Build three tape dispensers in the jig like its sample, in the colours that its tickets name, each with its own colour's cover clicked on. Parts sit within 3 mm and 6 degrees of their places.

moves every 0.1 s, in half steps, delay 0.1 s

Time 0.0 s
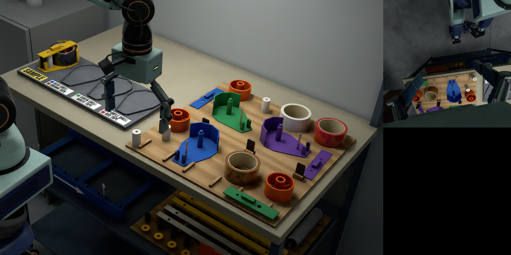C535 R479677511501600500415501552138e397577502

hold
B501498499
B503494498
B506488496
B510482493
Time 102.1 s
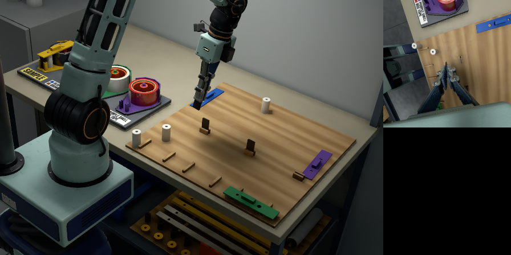C535 R517697580481598497559514580003e473587532

R387498565501500510500
R389500564501498510500
R393500561500498508500
R398504558498500509500
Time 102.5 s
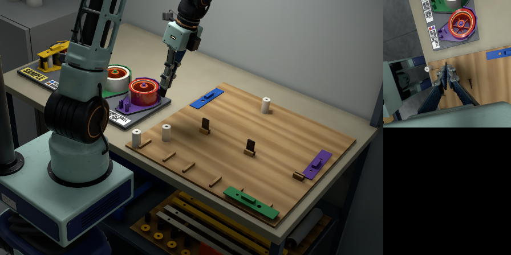C535 R493697595474597496557518580003e467586534

R405512554500500508500
R413522552500500508500
R428542541500500506500
R447558532502500506500
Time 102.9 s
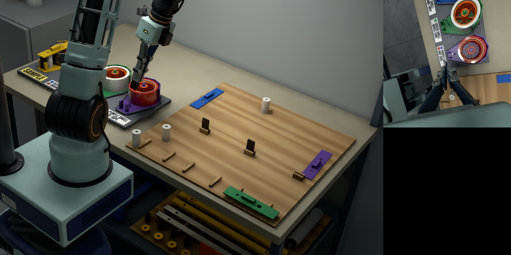C535 R473701606469595495556522580003e463588540

R473554516e512520528
R493540504e513512515
R501522498
hold
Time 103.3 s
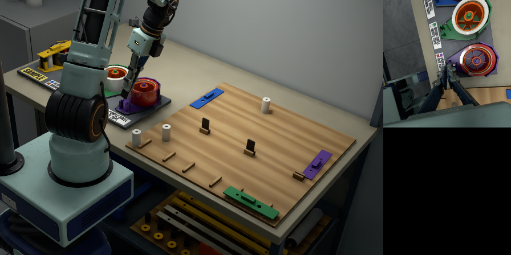C535 R467711609467594496555523580003e465593547

hold
hold
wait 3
R502506499
R502514499
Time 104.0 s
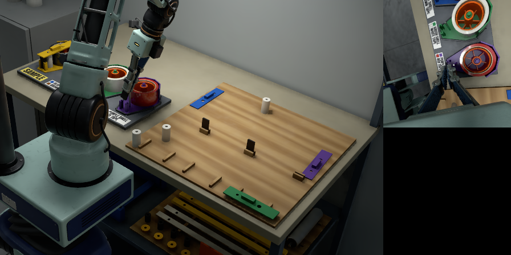C535 R468711609467594496555522580003e465593547

R502514499
R500508500
R501504502
R503504503
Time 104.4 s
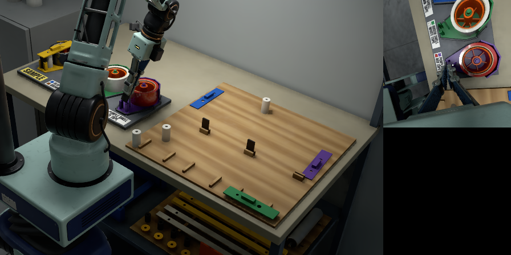C535 R468714609467594496556522580003e466593548

R504504501
R506502500499500498500
R504502499502502491500
R500502500501502483500
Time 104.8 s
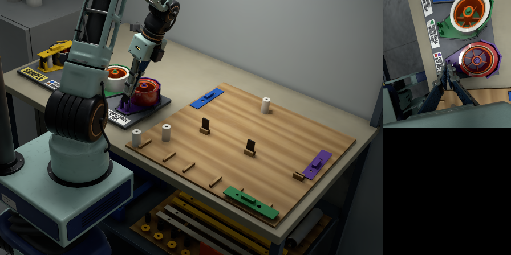C535 R468714609467594495555523580003e466594549

R495504497503502474500
R491506498505504467500
R489506497504502463500
R487508497505502465500
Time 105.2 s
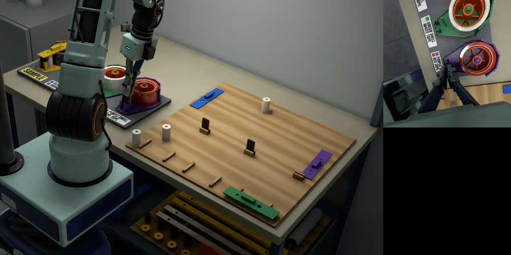C535 R466715609483599498560511579003e458590546

R491506498502500479500
R498500499500500494500
hold
hold
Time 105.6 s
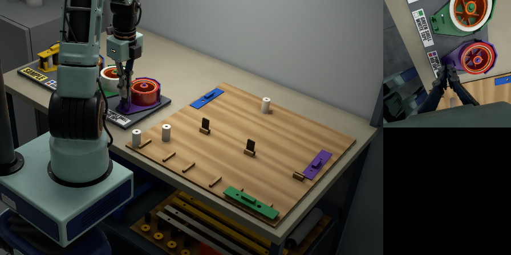C535 R464716609500600500562500579003e450589544

R500506500
R500512500
R498516501
R498518499
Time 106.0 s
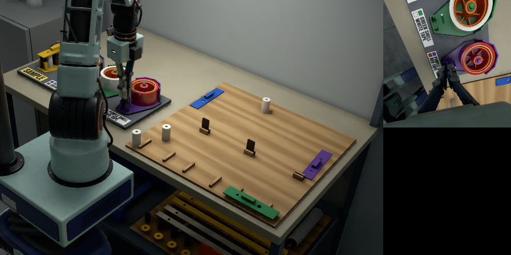C535 R464717609500600500562500579003e450589544

R498516499
R498514501
R498508501
hold
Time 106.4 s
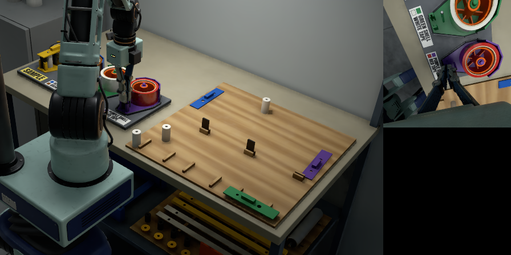C535 R464720609500600500562500579003e450590547

hold
R500500500500500500514
R500500500500500500506
hold
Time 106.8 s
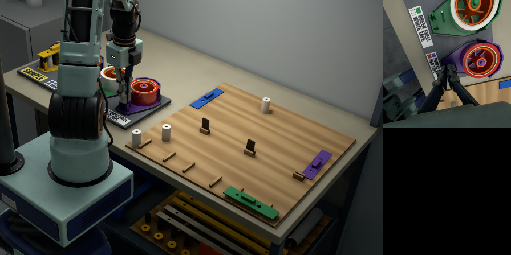C535 R464721609500600500562500579006e450590547

hold
hold
hold
R500486500
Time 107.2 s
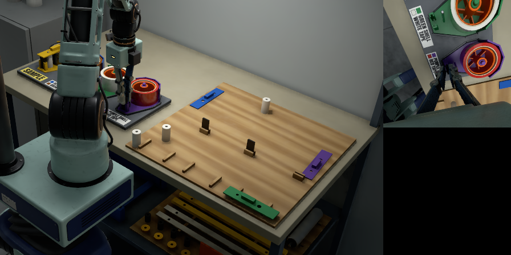C535 R464721609500600500562500579012e450590547

R502468499500498500500
R511440495500488500500
R524424489500476500500
R542438480500460500500
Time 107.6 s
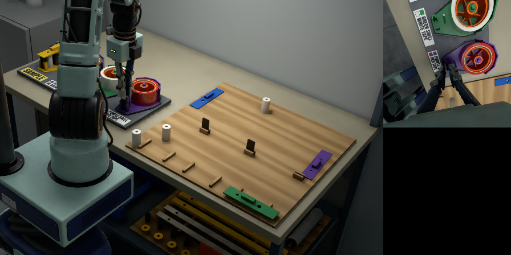C535 R465714608500600500559500581012e450588542

R559462473500446500500
R564484469498440501500
R564494469498438501505
R564500469500438500500
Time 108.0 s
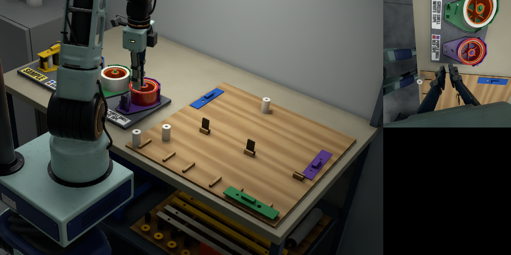C535 R476704603500600501525499597012e455584534

R566502469500438500500
R564502469500438500497
R565502471500438500500
R567502471500436500500
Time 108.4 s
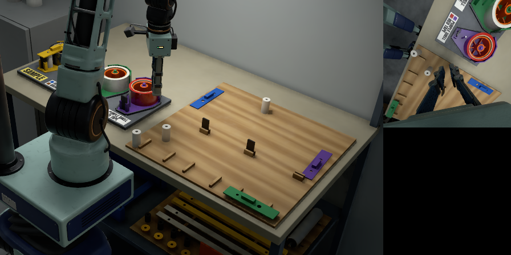C535 R490704596500600500479500598017e460583531

R565502471500438500500
R564502469500438500500
R564502469500438500500
R564502469499438498500
